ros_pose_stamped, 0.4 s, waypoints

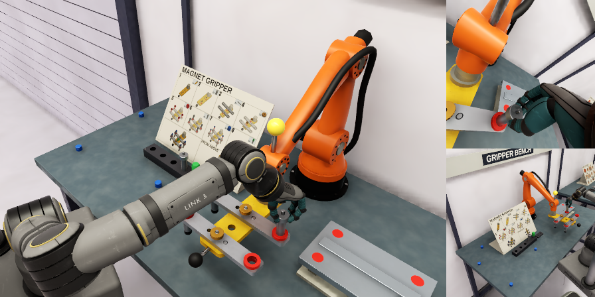R 515 -236 216, 2 2 -100, 97 -24 1, 15, tips 12 24 104, 19 53 106, 3 50 104. Base. Camera 128 -611 782, 42 68 -60, 86 -52 1
pose: {position: {x: 0.5147, y: -0.2355, z: 0.2160}, orientation: {x: -0.788, y: -0.615, z: -0.011, w: 0.001}}
gripper: {position: 0.0149}
thumb: {thumb_x: 0.0117, thumb_y: 0.0237, thumb_z: 0.1042}
index: {index_x: 0.0186, index_y: 0.0530, index_z: 0.1056}
middle: {middle_x: 0.0032, middle_y: 0.0495, middle_z: 0.1043}
base: {forward: 0.0000, left: 0.0000, turn_left: 0.000}

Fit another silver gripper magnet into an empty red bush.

pose: {position: {x: 0.5141, y: -0.2352, z: 0.1941}, orientation: {x: -0.788, y: -0.615, z: -0.011, w: 0.002}}
gripper: {position: 0.0001}
thumb: {thumb_x: 0.0149, thumb_y: 0.0386, thumb_z: 0.1000}
index: {index_x: 0.0173, index_y: 0.0399, index_z: 0.1012}
middle: {middle_x: 0.0034, middle_y: 0.0468, middle_z: 0.1029}
base: {forward: 0.0001, left: -0.0001, turn_left: 0.000}
